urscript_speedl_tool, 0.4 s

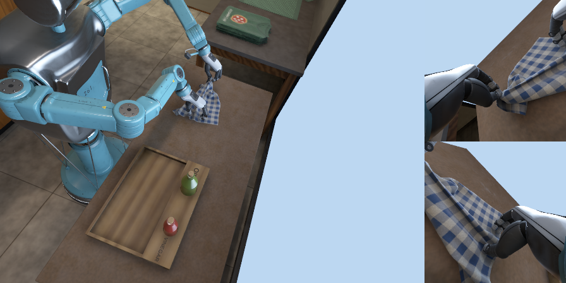R 50 812 705, 1 100 0, 95 -1 -30, 39, tips 15 21 124, 21 75 125, 4 75 125. L 113 770 899, 1 100 0, -95 1 31, 0, tips 14 -51 120, 21 -50 123, 4 -53 123. Base. Camera 827, 13 82 56, 99 -15 0

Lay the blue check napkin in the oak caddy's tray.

speedl(in_tool([0.000, 0.000, 0.000, 0.00, 0.00, 0.00]), a=5) # right
rq_move(197) # right
set_thumb([0.003, 0.045, -0.006]) # right
set_index([0.000, -0.023, -0.004]) # right
set_middle([0.000, -0.011, -0.001]) # right
speedl(in_tool([0.000, 0.000, 0.000, 0.00, 0.00, 0.00]), a=5) # left
rq_move(255) # left
set_thumb([0.000, 0.000, 0.000]) # left
set_index([0.000, 0.000, 0.000]) # left
set_middle([0.000, 0.000, 0.000]) # left
set_base([0.000, 0.000, 0.000])
